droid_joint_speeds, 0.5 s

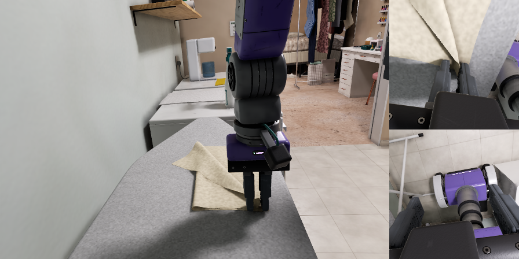R joints -37 35 -6 92 -15 65 39, 428 33 1072, 0 0 -100, 0 -100 0, 94. L joints 26 13 -15 136 -34 21 -9, 256 373 899, 0 0 -100, 0 -100 0, 14. Torso joints 242. Camera -125 418 1185, 93 13 -35, 10 -99 -10

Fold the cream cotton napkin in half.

[0.00, 0.00, 0.00, 0.00, 0.00, 0.00, 0.00, 0.00, 0.01, -0.06, 0.04, -0.03, 0.06, 0.09, -0.06, 0.70, 0.000]
